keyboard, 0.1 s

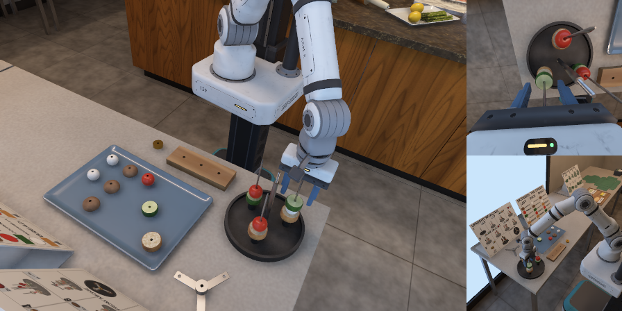R 209 573 474, 0 100 0, -88 0 48, 54. Base. Camera 708, 7 70 71, 99 -10 0

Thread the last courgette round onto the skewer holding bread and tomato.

> r5
